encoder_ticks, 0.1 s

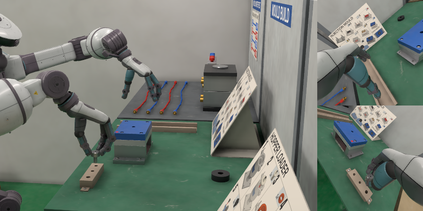R joints -23 79 80 128 86 -70 16, 564 -469 902, 1 0 -100, 98 22 1, 17, tips 22 40 153, 34 76 154, 9 79 154. L joints 139 39 -84 112 73 -75 51, 751 10 955, 1 0 -100, -91 42 -1, 118, tips 22 11 153, 34 -127 155, 9 -127 155. Torso joints 221. Camera 597 -1798 1381, 12 96 -25, 99 -13 -1
1781,2947,2955,3509,3026,1254,2235,17,22,40,153,34,76,154,9,79,154,3633,2493,1097,3319,2883,1200,2626,118,22,11,153,34,-127,155,9,-127,155,221

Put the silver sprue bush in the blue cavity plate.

1802,3020,2939,3516,2996,1243,2342,2,24,64,145,32,65,151,9,66,149,3631,2494,1096,3320,2882,1202,2627,118,22,11,153,33,-126,155,9,-127,155,223
